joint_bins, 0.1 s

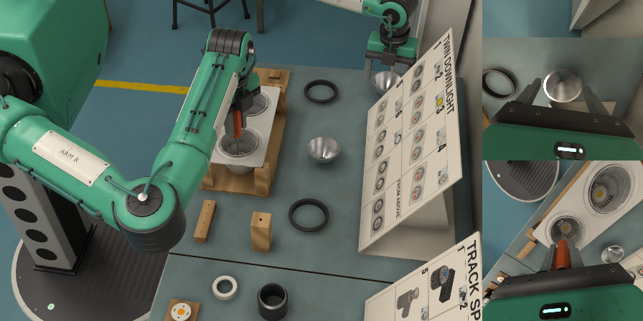R joints 85 28 -80 113 90 -99 -59, 490 -57 949, -1 0 -100, 59 81 0, 25. L joints 81 20 -78 41 -102 89 -79, 807 251 852, 0 0 -100, 98 -17 0, 87. Torso joints 569. Base. Camera 738 -957 1868, -18 65 -74, 98 19 -6

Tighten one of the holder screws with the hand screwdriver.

128 128 128 128 127 128 128 0 128 128 128 128 128 128 128 201 128 128 128 128
